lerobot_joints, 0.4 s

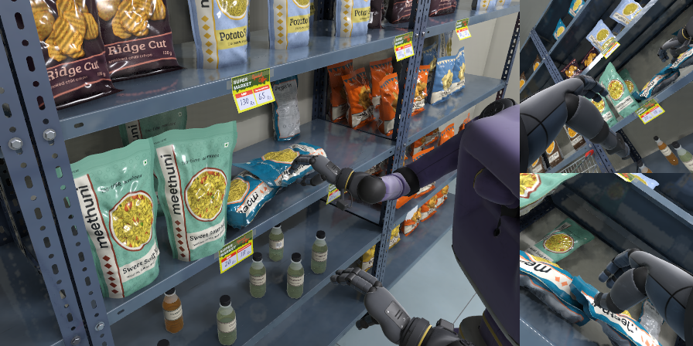R joints 47 19 -48 103 -52 -84 67, 632 -208 1018, 75 -45 -49, 42 -26 87, 20, tips 17 22 105, 26 58 107, 7 58 107. L joints 24 48 -22 108 -65 14 119, 565 218 974, 63 -57 -53, -41 33 -85, 83, tips 17 11 104, 26 -92 107, 7 -92 107. Torso joints 297. Camera 732 795 1547, 0 -89 -46, -100 0 -1
{"right_j1.pos": 46.8, "right_j2.pos": 18.7, "right_j3.pos": -48.0, "right_j4.pos": 103.4, "right_j5.pos": -52.0, "right_j6.pos": -84.2, "right_j7.pos": 67.4, "right_grip.pos": 24, "right_thumb_x.pos": 16.9, "right_thumb_y.pos": 22.1, "right_thumb_z.pos": 105.4, "right_index_x.pos": 26.3, "right_index_y.pos": 57.8, "right_index_z.pos": 106.8, "right_middle_x.pos": 7.2, "right_middle_y.pos": 57.8, "right_middle_z.pos": 106.8, "left_j1.pos": 24.1, "left_j2.pos": 47.6, "left_j3.pos": -21.5, "left_j4.pos": 108.1, "left_j5.pos": -65.3, "left_j6.pos": 14.2, "left_j7.pos": 119.5, "left_grip.pos": 100, "left_thumb_x.pos": 16.8, "left_thumb_y.pos": 10.8, "left_thumb_z.pos": 104.2, "left_index_x.pos": 26.3, "left_index_y.pos": -91.8, "left_index_z.pos": 106.6, "left_middle_x.pos": 7.2, "left_middle_y.pos": -91.8, "left_middle_z.pos": 106.6, "t1.pos": 297.1}

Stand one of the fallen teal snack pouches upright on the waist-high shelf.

{"right_j1.pos": 47.3, "right_j2.pos": 18.5, "right_j3.pos": -47.5, "right_j4.pos": 95.9, "right_j5.pos": -52.5, "right_j6.pos": -79.3, "right_j7.pos": 72.7, "right_grip.pos": 41, "right_thumb_x.pos": 16.9, "right_thumb_y.pos": 15.1, "right_thumb_z.pos": 105.4, "right_index_x.pos": 26.3, "right_index_y.pos": 64.8, "right_index_z.pos": 106.8, "right_middle_x.pos": 7.2, "right_middle_y.pos": 64.8, "right_middle_z.pos": 106.8, "left_j1.pos": 24.1, "left_j2.pos": 47.6, "left_j3.pos": -21.5, "left_j4.pos": 108.1, "left_j5.pos": -65.3, "left_j6.pos": 14.2, "left_j7.pos": 119.5, "left_grip.pos": 100, "left_thumb_x.pos": 16.7, "left_thumb_y.pos": 10.8, "left_thumb_z.pos": 104.2, "left_index_x.pos": 26.3, "left_index_y.pos": -91.7, "left_index_z.pos": 106.6, "left_middle_x.pos": 7.2, "left_middle_y.pos": -91.7, "left_middle_z.pos": 106.6, "t1.pos": 297.1}
